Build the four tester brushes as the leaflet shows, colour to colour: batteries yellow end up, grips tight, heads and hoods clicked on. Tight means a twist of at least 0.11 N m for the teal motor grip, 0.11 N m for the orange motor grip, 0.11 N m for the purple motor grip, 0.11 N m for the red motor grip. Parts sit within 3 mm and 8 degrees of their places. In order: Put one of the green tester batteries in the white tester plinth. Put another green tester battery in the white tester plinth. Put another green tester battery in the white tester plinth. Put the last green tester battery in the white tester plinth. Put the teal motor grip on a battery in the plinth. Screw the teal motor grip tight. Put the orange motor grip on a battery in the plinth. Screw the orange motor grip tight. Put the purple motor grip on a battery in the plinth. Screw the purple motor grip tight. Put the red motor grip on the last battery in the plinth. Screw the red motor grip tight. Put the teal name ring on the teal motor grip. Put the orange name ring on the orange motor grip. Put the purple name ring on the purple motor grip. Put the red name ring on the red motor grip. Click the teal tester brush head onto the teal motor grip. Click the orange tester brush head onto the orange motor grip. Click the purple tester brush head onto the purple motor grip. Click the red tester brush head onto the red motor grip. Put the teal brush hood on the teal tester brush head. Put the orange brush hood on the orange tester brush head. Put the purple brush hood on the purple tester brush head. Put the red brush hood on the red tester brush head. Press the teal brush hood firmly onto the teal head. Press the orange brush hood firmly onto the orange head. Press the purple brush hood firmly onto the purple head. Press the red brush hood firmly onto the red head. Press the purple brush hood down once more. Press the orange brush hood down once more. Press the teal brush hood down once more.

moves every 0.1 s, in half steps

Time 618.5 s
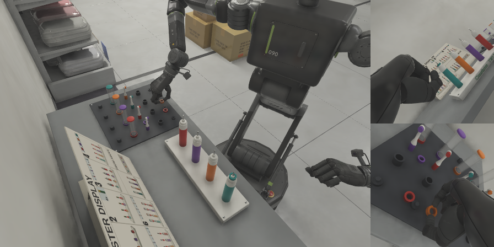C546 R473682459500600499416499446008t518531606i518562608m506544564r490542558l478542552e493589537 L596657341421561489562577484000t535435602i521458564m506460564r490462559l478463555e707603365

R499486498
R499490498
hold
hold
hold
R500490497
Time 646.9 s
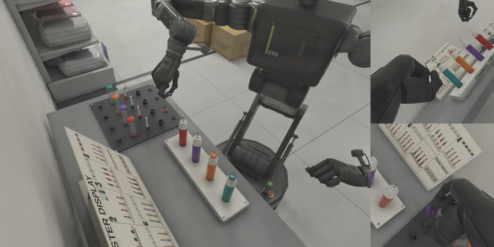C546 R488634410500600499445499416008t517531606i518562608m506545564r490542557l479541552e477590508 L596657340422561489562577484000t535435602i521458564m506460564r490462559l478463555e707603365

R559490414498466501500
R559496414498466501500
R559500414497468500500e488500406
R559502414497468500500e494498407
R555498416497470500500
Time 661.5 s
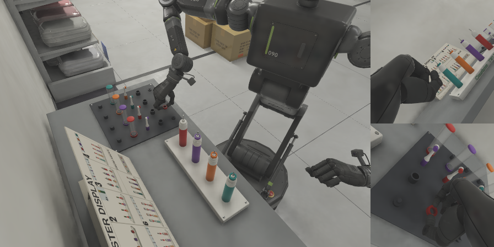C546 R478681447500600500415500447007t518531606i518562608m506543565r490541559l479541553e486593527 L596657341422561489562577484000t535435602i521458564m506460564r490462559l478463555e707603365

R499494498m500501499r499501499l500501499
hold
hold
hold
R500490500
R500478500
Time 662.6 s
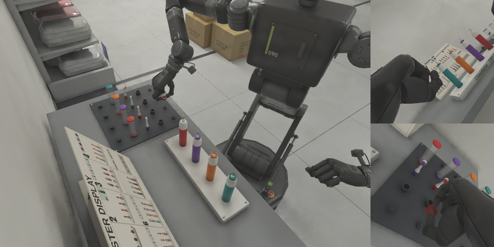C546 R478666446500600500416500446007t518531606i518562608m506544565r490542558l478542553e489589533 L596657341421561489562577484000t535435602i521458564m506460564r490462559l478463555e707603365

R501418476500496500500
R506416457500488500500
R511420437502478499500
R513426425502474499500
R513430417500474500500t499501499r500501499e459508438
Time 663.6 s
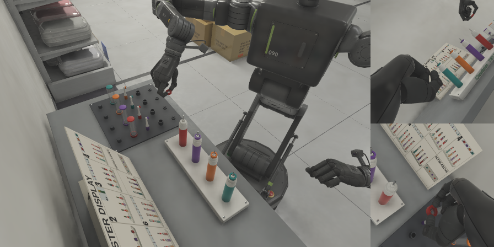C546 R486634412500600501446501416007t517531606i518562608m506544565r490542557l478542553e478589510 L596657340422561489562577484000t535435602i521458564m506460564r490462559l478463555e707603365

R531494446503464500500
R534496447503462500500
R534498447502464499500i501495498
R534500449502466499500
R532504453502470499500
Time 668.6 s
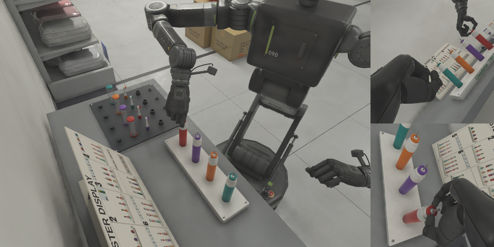C546 R499650393500600505488504401008t517530607i518562608m506544565r490542557l478542553e473596489 L596657340422561489562577484000t535435602i521458564m506460564r490462559l478463555e707603365

R500500500t500497501i500502500
Rt500496501i500503500
Rt499494500i499507500m500499504r500500502l500500502
Rt500496499m500500506r500500504
Rm500500506l501498504
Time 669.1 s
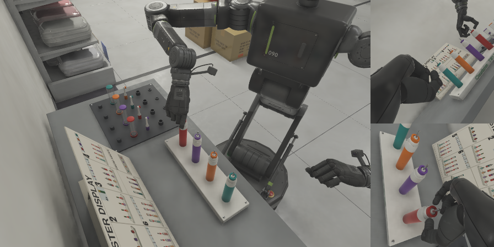C546 R499650393500600505488504401018t517524607i517569608m506544568r490542559l478541554e473596489 L596657340422561489562577484000t535435602i521458564m506460564r490462559l478463555e707603365

Rm500500505r500500504l500499503
Rm500500504r500497504
Rr500498504l500500502
Rr500499503
hold
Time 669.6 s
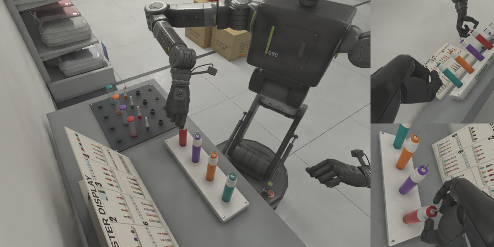C546 R499650393500600505488504401019t517523606i517570608m506544574r490540566l478540558e473596489 L596657340422561489562577484000t535435602i521458564m506460564r490462559l478463555e707603365

hold
R498492501l501499501
R498482501
R498472501
R498466501
R500458500
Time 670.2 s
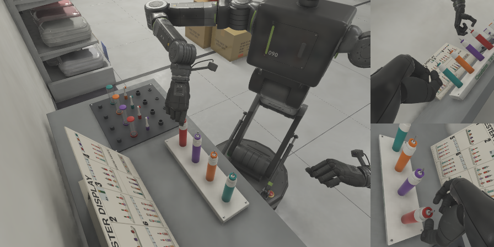C546 R499645393500600504488504401019t517523606i517570608m506544574r490540566l479539559e473594489 L596657340422561489562577484000t535435602i521458564m506460564r490462559l478463555e707603365

R498454501e498476501
R492454509498502501500
R481458518497506500500
R475474526496510498500
R473488530494510499500
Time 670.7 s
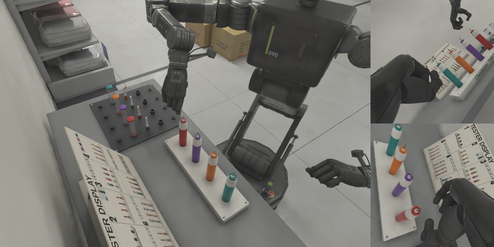C546 R496635396500600503485502401019t517523606i517570608m506544574r490540566l479539559e474590494 L596657340421561489562577484000t535435602i521458564m506460564r490462559l478463555e707603365

R476494527494508499500
R481494521497506500500
R489496512
hold
hold
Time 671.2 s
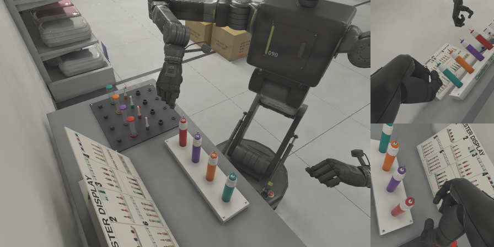C546 R492634400500600500480500402019t517523606i517570608m506544574r490540566l479539559e475590501 L596657340422561489562577484000t535435602i521458564m506460564r490462559l478463555e707603365

hold
R500500500
hold
hold
R500500500
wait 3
Rt500498504i499503505m500500504
Rt500489513i500514514m499505522
Rt500477517i503527516m498528544
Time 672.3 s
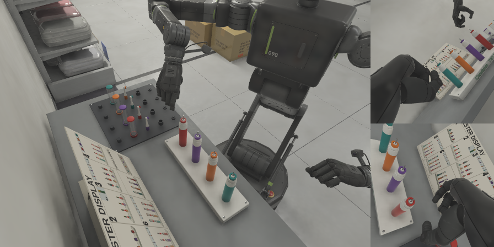C546 R492634400500600500480500402032t518516616i516581620m506545590r490540566l479539559e475590500 L596657340422561489562577484000t535435602i521458564m506460564r490462559l478463555e707603365

Rt499470511i506527509m497551543
Rt500478503i506518501m499548525
Rt498489499i504508499m503532505
Rt498495499m503517500
hold
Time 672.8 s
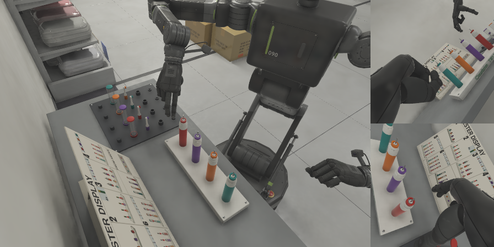C546 R492634400500600500480500402096t515489623i523606624m506604625r490540566l479539559e475590500 L596657340422561489562577484000t535435602i521458564m506460564r490462559l478463555e707603365

hold
hold
R491500508500502500500t500502501i500498501m500498500
R480500516t500507502i500497501m500497500
R470500527499502498500i500495501m500495500
R465500536499504498500t500507501i500493500m500493500
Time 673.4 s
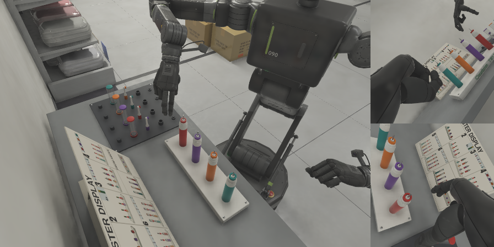C546 R489634403500600500479500402094t515493624i523602626m506603625r490540566l479539559e476590505 L596657340422561489562577484000t535435602i521458564m506460564r490462559l478463555e707603365

R456502544500504500500i500491500m500490500
R450500549500504500500t500505500i500495500m500493500
R443500554500506500500t500509500i500493500m500491500
R436502560500506500500t500510500i500489500m500488500
R431504567500506500500t500509500i500489500m500488500
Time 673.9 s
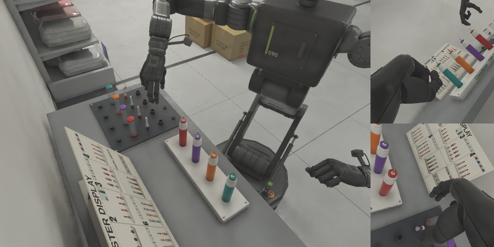C546 R475635416500600499475500403068t515505625i523588626m506588625r490540566l479539559e481590519 L596657340421561489562577484000t535435602i521458564m506460564r490462559l478463555e707603365

R428504569500508500500t500509500i500489500m500488500
R429508571t500509500i500489500m500488500
R429514574501506502500t500509500i500488500m500488500
R429522574t500509500i500494500m500495500
R432528571t500510500i500495500m500496500
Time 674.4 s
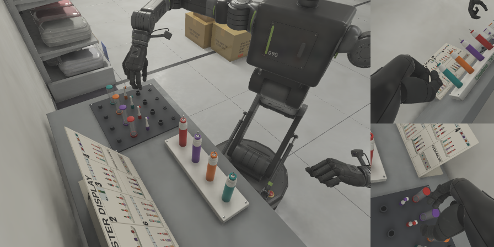C546 R456638436500600500470500405037t515518625i523571626m506570625r490540566l479539559e489588533 L596657341421561489562577484000t535435602i521458564m506460564r490462559l478463555e707603365

R433536567t501508499i500494499m500494499r500500499
R437540562t500501500i500498500m500498500r501500500
R451550548t500505499i500497500m500498500r500500499
R464560535t500501500i500501500m500502500r500500501
R480562519t500501500
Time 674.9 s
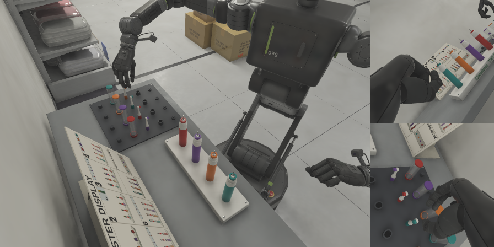C546 R442650450500600500470500405025t515527624i523566625m506567625r490540566l479539559e492587536 L596657341422561489562577484000t535435602i521458564m506460564r490462559l478463555e707603365

R491556508
R497548500
R499538498500500500500r500500499
R502528499
R502520499
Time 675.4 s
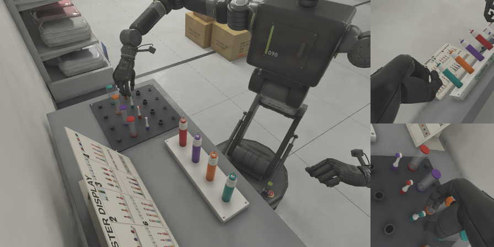C546 R440662451500600500470500405027t515526624i523568625m506568625r490540566l479539559e490588534 L596657341422561489562577484000t535435602i521458564m506460564r490462559l478463555e707603365

R500512500
hold
hold
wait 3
R500496497
hold
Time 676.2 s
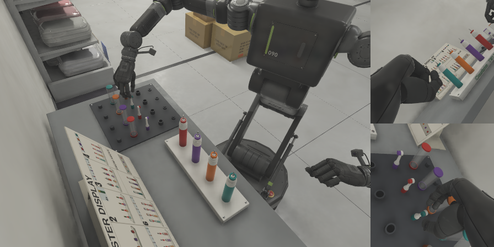C546 R441663451500600500470500405027t515526624i523568625m506568625r490540566l479539559e490589533 L596657341422561489562577484000t535435602i521458564m506460564r490462559l478463555e707603365

hold
hold
R500504497
R500510497
R500516497
R500520497
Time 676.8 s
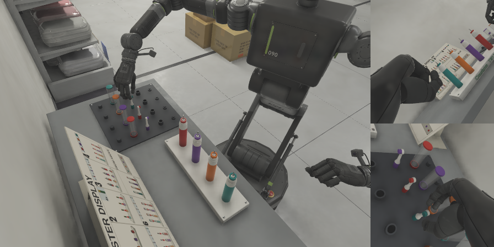C546 R441666451500600500470500405027t515526624i523568625m506568625r490540566l479539559e489589533 L596657341422561489562577484000t535435602i521458564m506460564r490462559l478463555e707603365

R503524497
R502530499
R500532497
R499532496
R499530498
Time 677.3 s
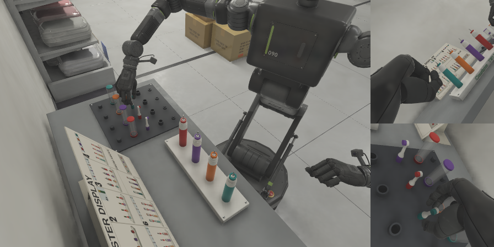C546 R441674450500600500470500405027t515526624i523568625m506568625r490540566l479539559e488590530 L596657341422561489562577484000t535435602i521458564m506460564r490462559l478463555e707603365

R499528498
R500522497
R500518497
R500514500
R500510500
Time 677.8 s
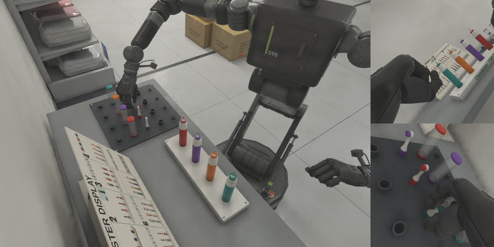C546 R441680450500600500470500405027t515526624i523568625m506568625r490540566l479539559e486592528 L596657341422561489562577484000t535435602i521458564m506460564r490462559l478463555e707603365

hold
hold
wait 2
R498498501t500503500i500498500m500498500
Rt500505500i500496500m500496500
Rt500505500i500496500m500496500
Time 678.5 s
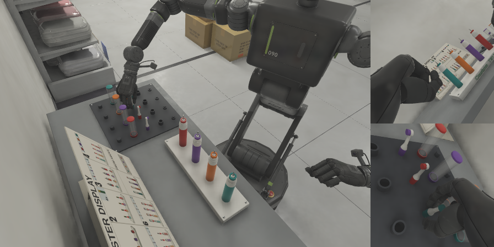C546 R440680451500600500470500405021t515529625i523565625m506565625r490540566l479539559e486592528 L596657341422561489562577484000t535435602i521458564m506460564r490462559l478463555e707603365

Rt500505500i500495500m500496500
Rt500505500i500495500m500496500
Rt500505500i500495500m500496500
Rt500505500i500495500m500496500
Rt500505500i500497500m500496500
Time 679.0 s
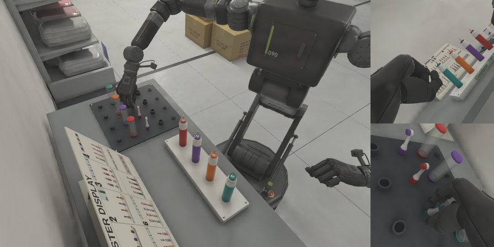C546 R440680451500600500470500405009t515535625i524559626m506560625r490540566l479539559e486592528 L596657341422561489562577484000t535435602i521458564m506460564r490462559l478463555e707603365

Rt500500499i500500499m500498500
Rt500506498i500497499m500498499
Rt501512496i499494498m500496498r500500497l500500498
hold
Rr500500497l501500497
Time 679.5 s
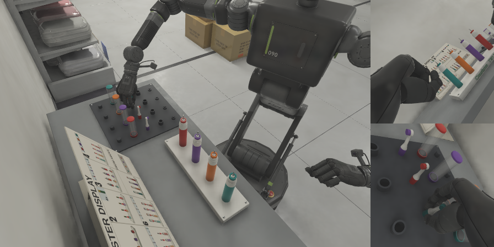C546 R440680451500600500470500405006t515537624i524558625m507559625r490540563l479539557e486592528 L596657341422561489562577484000t535435602i521458564m506460564r490462559l478463555e707603365

Rr500500497
R499496498r500500497l501501498
R500492500r500500497l500500498
R500488500
R500486500t502509497m499496498r500501497l500500498
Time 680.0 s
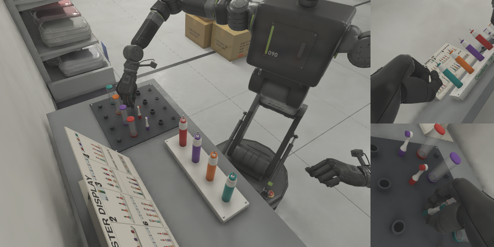C546 R440678451500600500470500405006t515537624i524558625m506559625r490540559l479539554e486591528 L596657341422561489562577484000t535435602i521458564m506460564r490462559l478463555e707603365

R499484498
R499482498
R499482498i499494498m500496498r499501498l500501498
R499482498
R502484499
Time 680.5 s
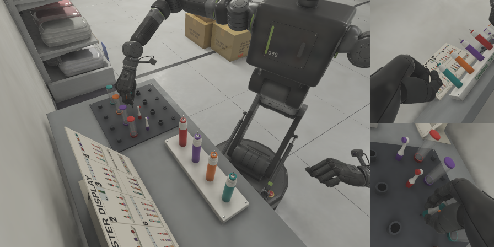C546 R440674451500600500470500405006t515537624i524558625m506558625r490541556l478541551e487591530 L596657341422561489562577484000t535435602i521458564m506460564r490462559l478463555e707603365

R502488499t502510497r500502499l500501499
R502492499
hold
hold
hold
R499490498
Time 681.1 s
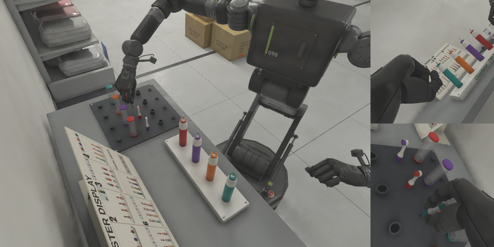C546 R440673451500600500470500405006t515537624i524558625m506558625r490543556l478542551e488590530 L596657341422561489562577484000t535435602i521458564m506460564r490462559l478463555e707603365

R499480498
R500466497
R502458499
R502446496
R503438495
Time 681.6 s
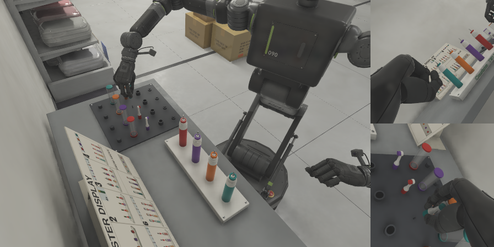C546 R441662450500600499470499405006t515537624i524558625m506558625r490543556l478542551e490588533 L596657341422561489562577484000t535435602i521458564m506460564r490462559l478463555e707603365

R508426491
R517422483
R539430466499500498500
R559446446
R568454434497500500500
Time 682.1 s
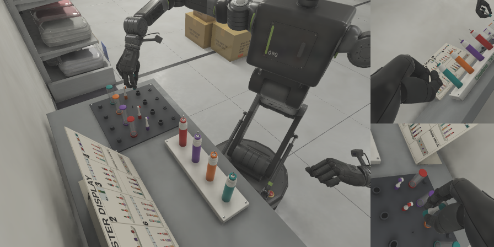C546 R450645442500600499470499405006t515537624i524558625m506558625r490543556l478542551e492587535 L596657341422561489562577484000t535435602i521458564m506460564r490462559l478463555e707603365

R568458429t503511496i498492497m500495498
R567456430497500500500t503512496
R568458432497500497500t503513496i498491497
R567458433m500495498
R568462429497498500500
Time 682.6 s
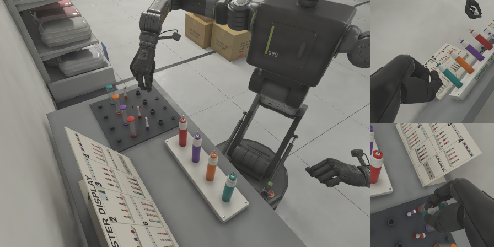C546 R468634425501600497469497405005t515538624i524557625m506558625r490543556l478542551e487589529 L596657341422561489562577484000t535435602i521458564m506460564r490462559l478463555e707603365

R567468427
R567476424499500498500e463508432
R565484418e460506416
R565490416
R567498414
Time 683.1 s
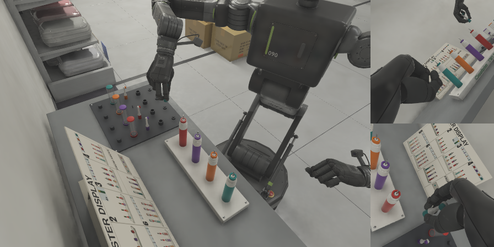C546 R486630404501600496470496405005t515538624i524557625m506558625r490543556l478542551e477591509 L596657340422561489562577484000t535435602i521458564m506460564r490462559l478463555e707603365

R566496413
R565498416498500501500
R562498418
R561496419
R560496418e506498390
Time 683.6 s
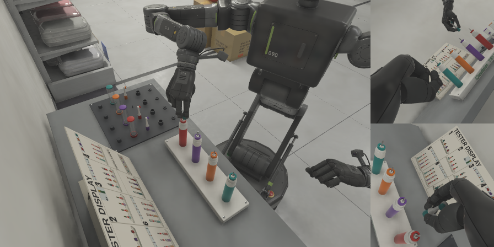C546 R503629382501600495470496405005t515538624i524557625m506558625r490543556l478542551e473594480 L596657340422561489562577484000t535435602i521458564m506460564r490462559l478463555e707603365

R560496418e511496390
R561496417e520498391
R561498419e528502395
R561494419e534496400
R562500418e540498403
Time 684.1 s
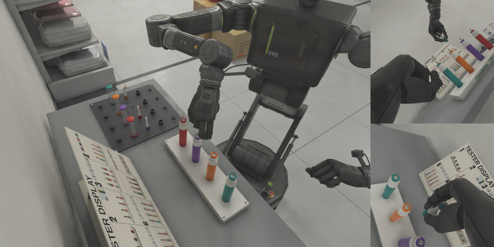C546 R519629360501600496470496405005t515538624i524557625m506558625r490543556l478542551e479593452 L596657340422561489562577484000t535435602i521458564m506460564r490462559l478463555e707603365

R561500419e545498406
R555498425e548496417
R551500430
R543496439
R538500451
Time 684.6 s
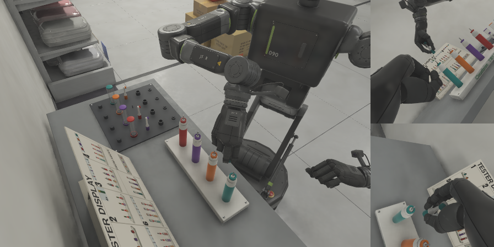C546 R533629341501600496470496405005t515538624i524557625m506558625r490543556l478542551e491593431 L596657340422561489562577485000t535435602i521458564m506460564r490462559l478463555e707603365

R525510467
R516522482
R506524492
R502518499
R500510503
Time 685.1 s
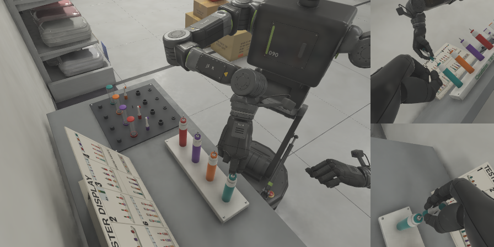C546 R536634337501600495470496405005t515538624i524557625m506558625r490543556l478542551e496595426 L596657340422561489562577485000t535435602i521458564m506460564r490462559l478463555e707603365

hold
hold
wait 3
R499496506
R498496507
hold
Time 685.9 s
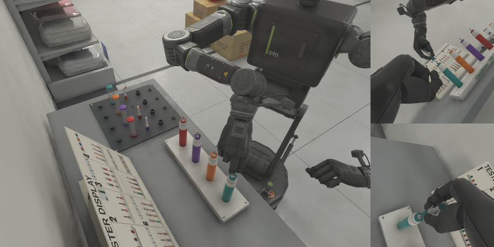C546 R536634337501600495470496405005t515538624i524557625m506558625r490543556l478542551e496596427 L596657340422561489562577485000t535435602i521458564m506460564r490462559l478463555e707603365

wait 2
R501500502
R501502502
R501504502
R501504502i497490497
hold
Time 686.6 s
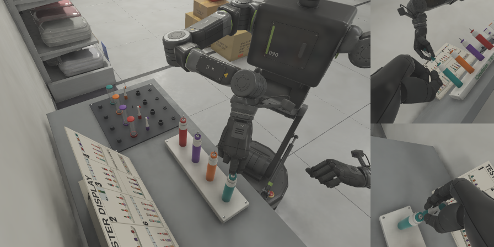C546 R537635337501600495470496405005t515538624i524557626m506558625r490543556l478542551e496596427 L596657340422561489562577485000t535435602i521458564m506460564r490462559l478463555e707603365

R500502503
hold
hold
hold
R498498501
R497500500
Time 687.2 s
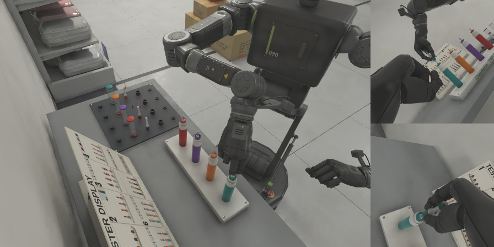C546 R537636337501600495470496405005t515537624i523557626m506558625r490543556l478542551e496596427 L596657340422561489562577485000t535435602i521458564m506460564r490462559l478463555e707603365

hold
hold
hold
R500500503
R500502503
R501504504
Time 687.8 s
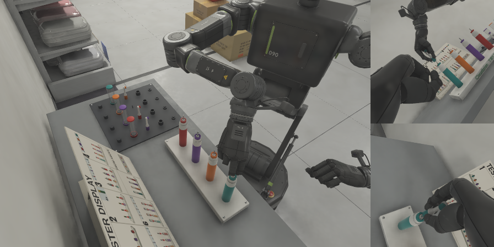C546 R537637337501600495470496405005t515537624i523557626m506558625r490543556l478542551e496597427 L596657340422561489562577485000t535435602i521458564m506460564r490462559l478463555e707603365

hold
R500500503
hold
hold
hold
R500502503t502508497i499493497m500498499
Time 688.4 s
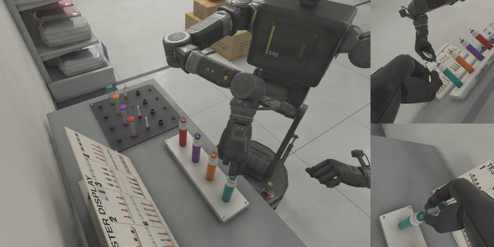C546 R537637337501600495470496405005t515537624i523557626m506558625r490543556l478542551e496597427 L596657340422561489562577485000t535435602i521458564m506460564r490462559l478463555e707603365

R500504503
R500506503
R500508503
R500510503t502510497i499493497m500497499e499498498
R500510503t502512497i499492497m500496499
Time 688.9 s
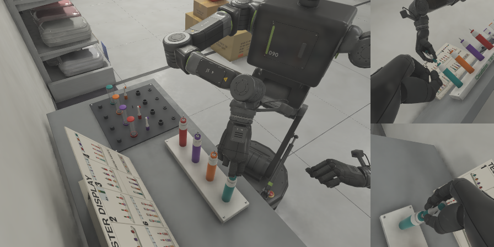C546 R537639337501600495470495405006t515537624i524557625m506558624r490543556l478542551e496598427 L596657340422561489562577485000t535435602i521458564m506460564r490462559l478463555e707603365

R498508504t502513496
R500506503i498492497m500495498
R500506503
hold
hold
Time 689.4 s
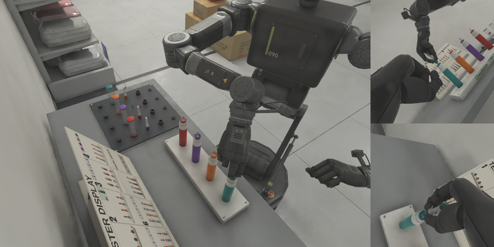C546 R537640337500600495470495405005t515538624i524557625m506558625r490543556l478542551e495598427 L596657340421561489562577484000t535435602i521458564m506460564r490462559l478463555e707603365

R500506503t504519493i497489496m500492497
R500508503t504520492i497488495m500491496
Rt504521492
R501510502
hold
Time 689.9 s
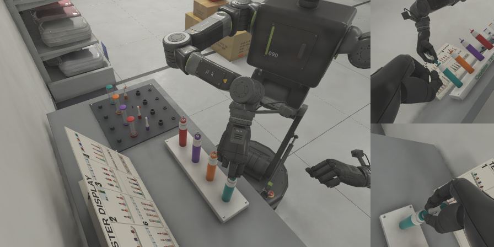C546 R537640337500600495470495405005t515538624i523557625m506558625r490543556l478542551e496598427 L596657340421561489562577484000t535435602i521458564m506460564r490462559l478463555e707603365

R500510503
R500510503
hold
hold
R500512503t505525489i498486494m499489495
R501512502i498485494
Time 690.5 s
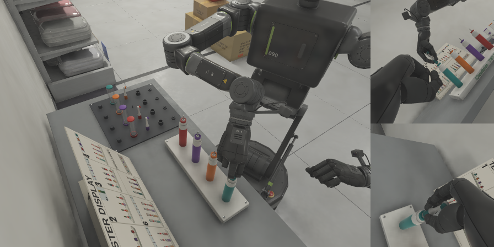C546 R537640337500600495470495405004t515538624i524556625m506558624r490543556l478542551e496598427 L596657340421561489562577484000t535435602i521458564m506460564r490462559l478463555e707603365

R501514502t505526489
Rt505525489
R501514502m500488494
R501512502
hold
